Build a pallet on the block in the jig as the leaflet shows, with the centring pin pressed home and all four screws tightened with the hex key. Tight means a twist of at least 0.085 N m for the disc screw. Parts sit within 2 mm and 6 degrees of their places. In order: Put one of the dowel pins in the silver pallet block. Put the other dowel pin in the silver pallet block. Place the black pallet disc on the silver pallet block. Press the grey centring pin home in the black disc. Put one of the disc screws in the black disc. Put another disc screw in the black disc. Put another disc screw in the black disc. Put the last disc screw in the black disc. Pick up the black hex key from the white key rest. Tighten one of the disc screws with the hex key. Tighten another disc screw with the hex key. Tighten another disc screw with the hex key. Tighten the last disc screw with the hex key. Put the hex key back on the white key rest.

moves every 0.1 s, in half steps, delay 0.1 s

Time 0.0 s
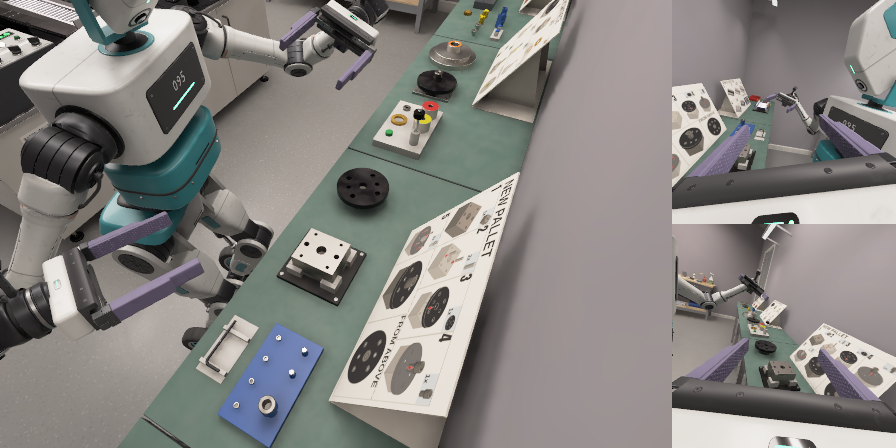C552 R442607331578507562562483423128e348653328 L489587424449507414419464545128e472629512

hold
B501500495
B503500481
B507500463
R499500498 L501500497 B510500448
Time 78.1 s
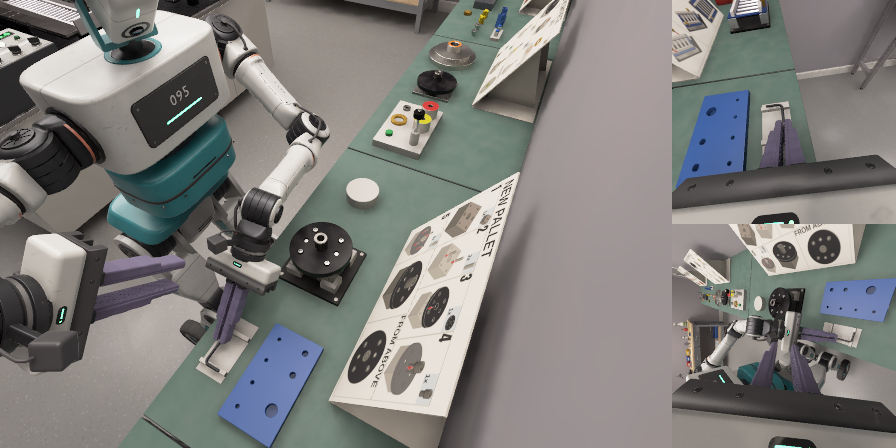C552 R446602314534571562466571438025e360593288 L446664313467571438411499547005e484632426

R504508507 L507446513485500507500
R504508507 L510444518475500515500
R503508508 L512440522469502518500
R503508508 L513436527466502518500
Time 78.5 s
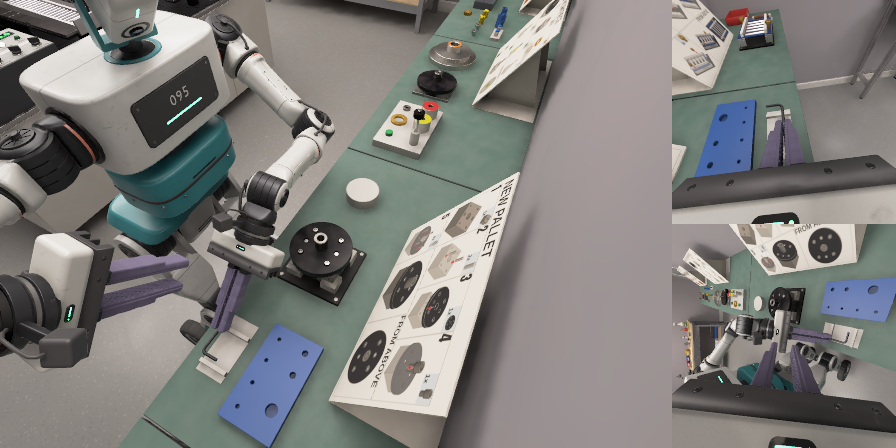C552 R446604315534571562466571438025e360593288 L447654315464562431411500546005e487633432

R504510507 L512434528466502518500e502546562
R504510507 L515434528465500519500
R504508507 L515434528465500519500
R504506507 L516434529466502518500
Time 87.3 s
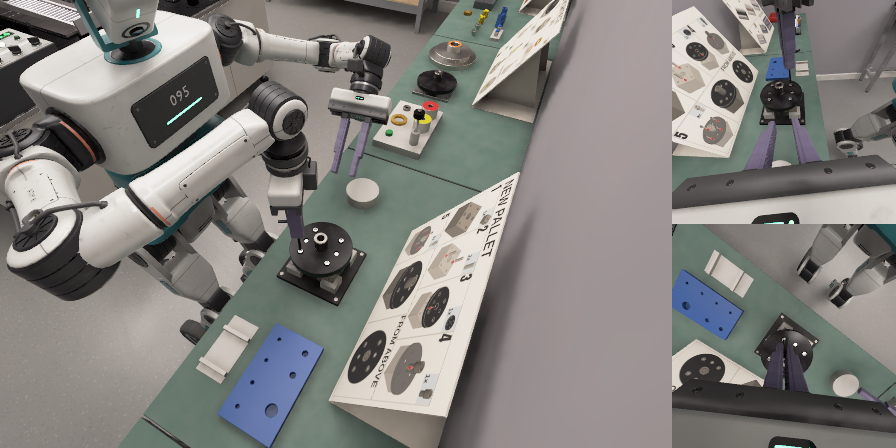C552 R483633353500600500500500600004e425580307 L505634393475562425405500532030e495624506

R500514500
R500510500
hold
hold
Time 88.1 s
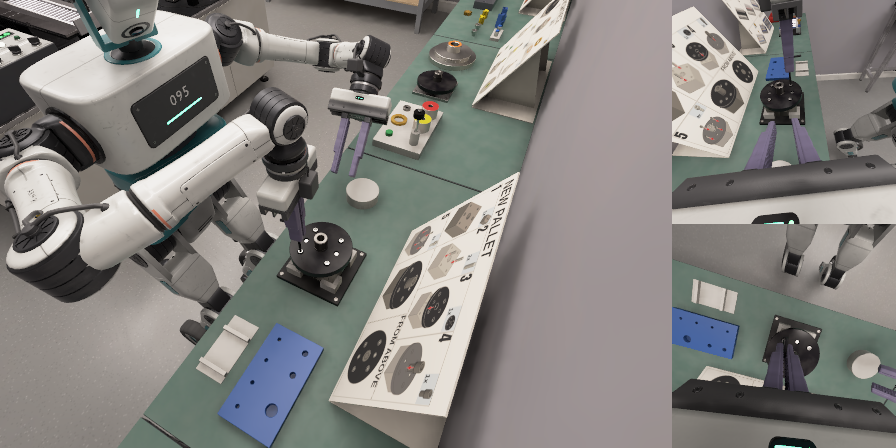C552 R482635353500600500543500591004e425580306 L505634393475562425405500532030e495624506

R500504500500612500500
R500504500500612500500
R500504500500612500500
R501504501500612500500
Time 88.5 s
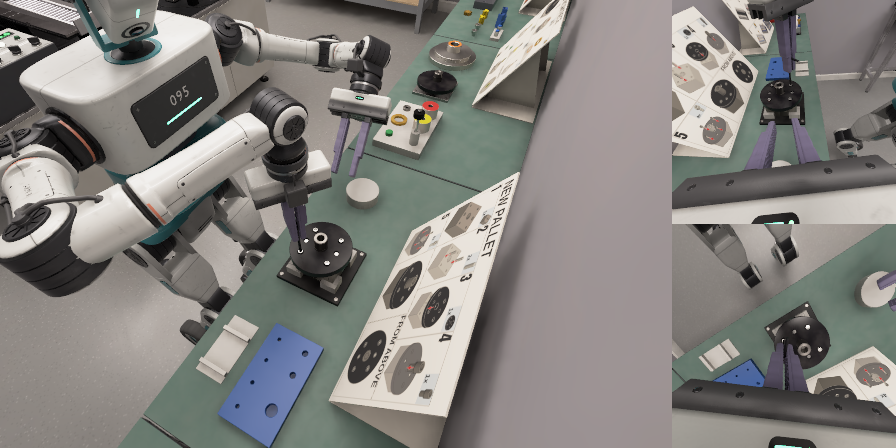C552 R482635353500600500596500529004e424577307 L505634393475562425405500532030e495624506

R501504501500612500500e494480503
R501504501500612500500
R500504500501612499500
R500504500501610499500
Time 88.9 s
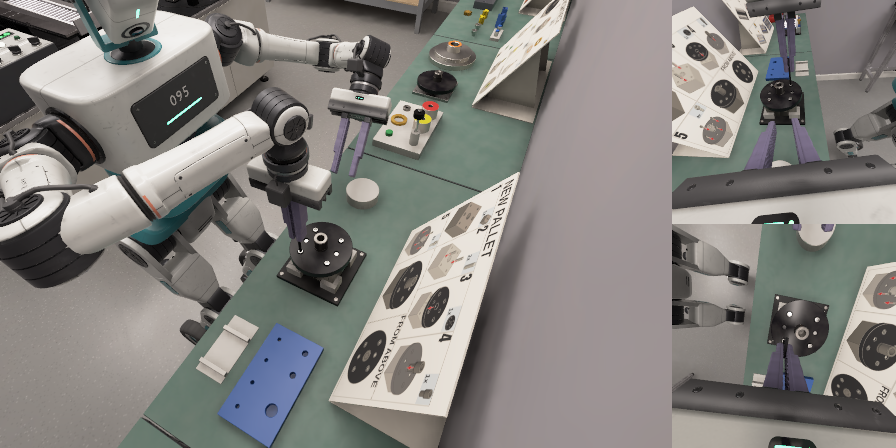C552 R483635353499600500591500458004e424574307 L505634393475562425405500532030e495624506

R500504500500612500500 L500500500
R501504501500612500500
R501504501500612500500
R500504500500612500500e494478506
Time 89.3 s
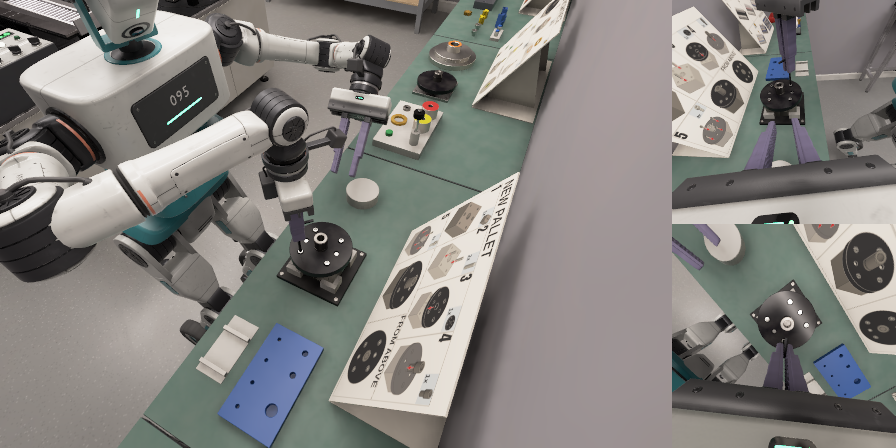C552 R482635353500600500530500405004e423571308 L505634393475562425405500532030e495624506

R500504500500612500500
R500504500500610500500
R500504500500610500500
R500504500499612501500
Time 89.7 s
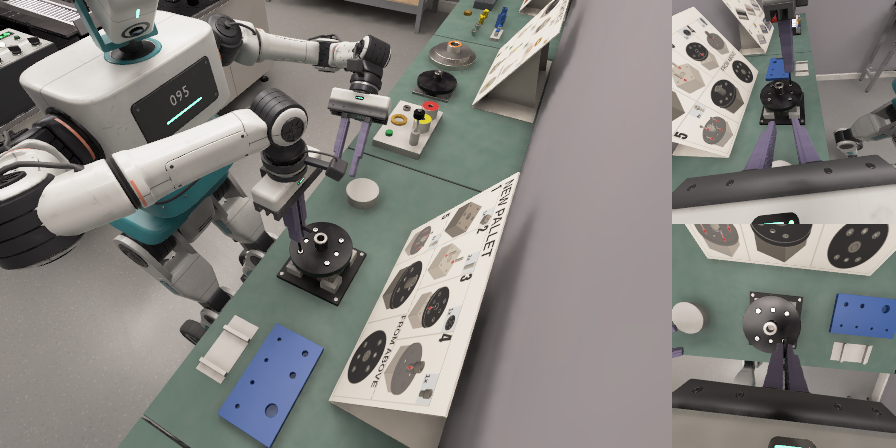C552 R483635353500600500441500419004e421567309 L505634393475562425405500532030e495624506

R500504500499612501500
R500504500500612500500e495474511
R500504500500612500500
R500502500500604500500
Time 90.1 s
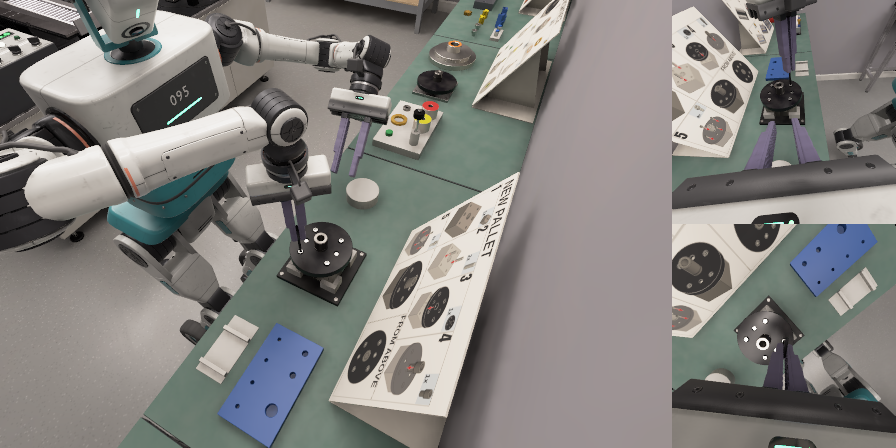C552 R483635353500600500400500490004e420562311 L505634393475562425405500532030e495624506

R500494500499564501500
R500488500500514500500
R500488500500458500500
R500494500500416500500
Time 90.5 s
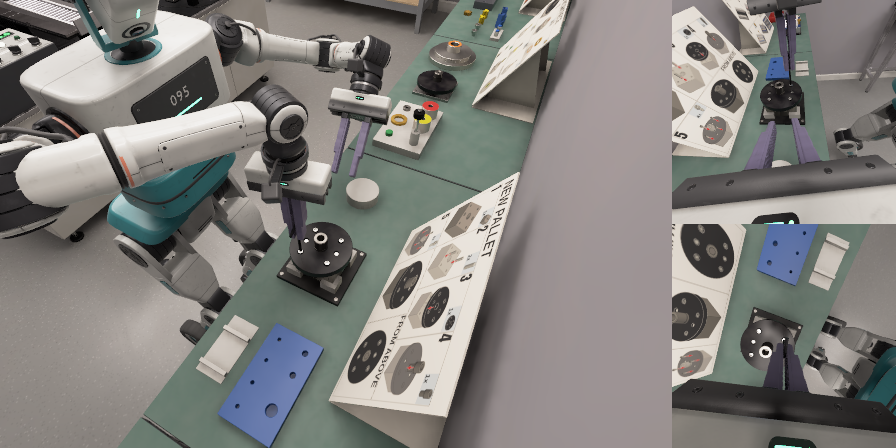C552 R483633353500600500403500523004e420559312 L505634393475562425405500532030e495624506

R503500500500396500500
R501502499500392500500
R500500500500392500500e504516493
R500500500500394500500
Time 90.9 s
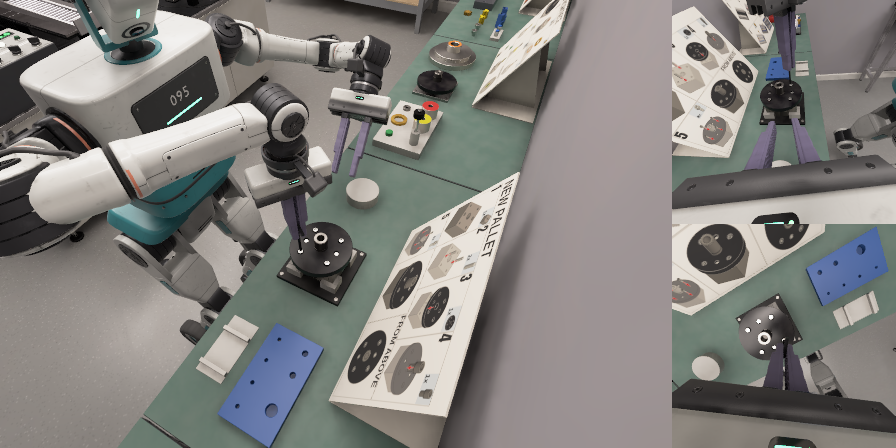C552 R483633353500600500410500457004e421563310 L505634393475562425405500532030e495624506

R501500501500394500500
R500500500500392500500
R500500500500392500500
R500500500500392500500
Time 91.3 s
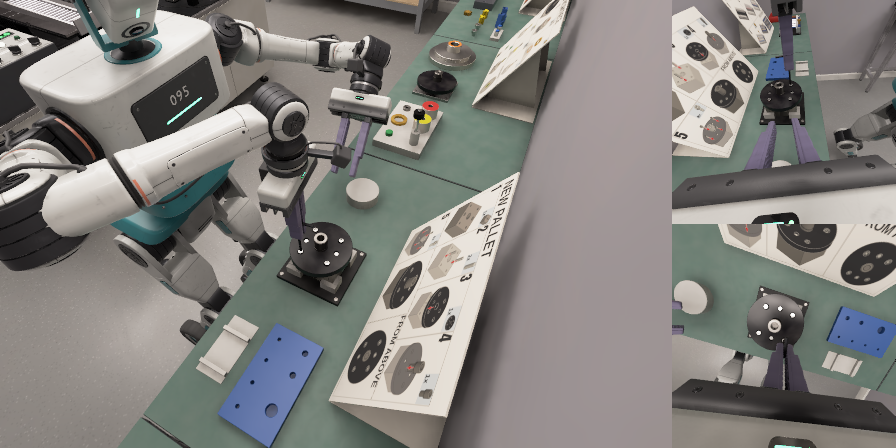C552 R483633353500600500478500402004e422567309 L505634393475562425405500532030e495624506

R500500500500392500500e501512496
R500500500500394500500
R499500501500394500500
R499502501501392501500
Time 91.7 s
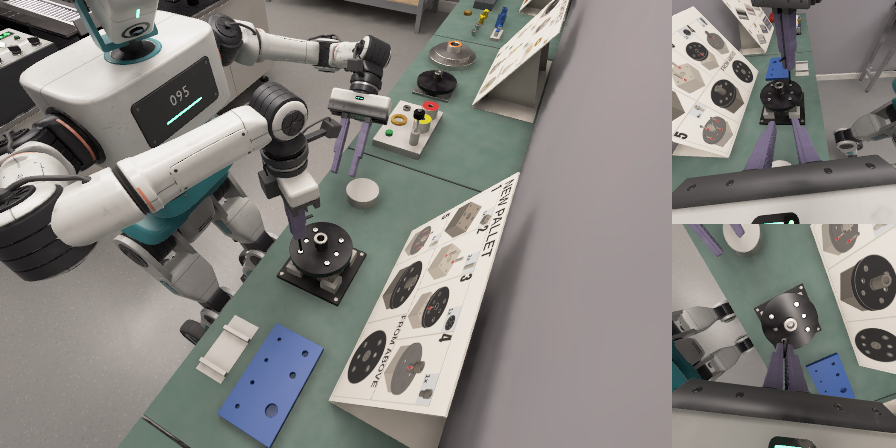C552 R483633353500600500555500417004e423571308 L505634393475562425405500532030e495624506

R500500500501392501500
R500500500500392500500
R500500500500392500500e500508497
R500500500500392500500
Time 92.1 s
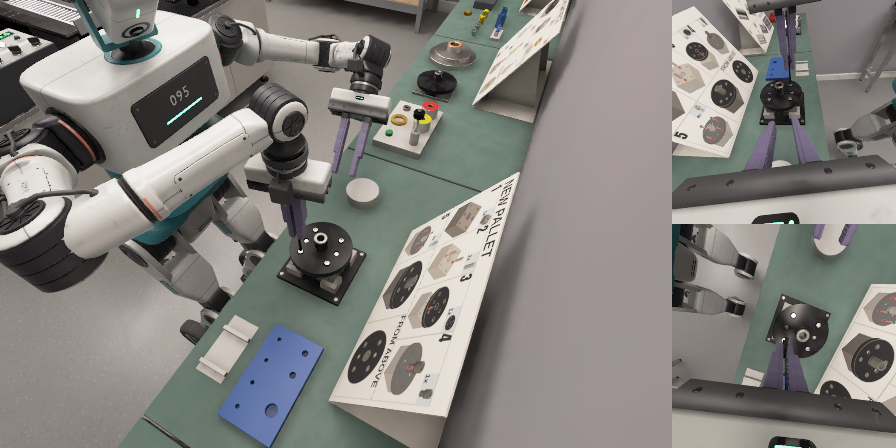C552 R483633353500600500599500483004e424575307 L505634393475562425405500532030e495624506

R500500500500392500500
R500500500500392500500
R500500500500394500500
R500500500500394500500
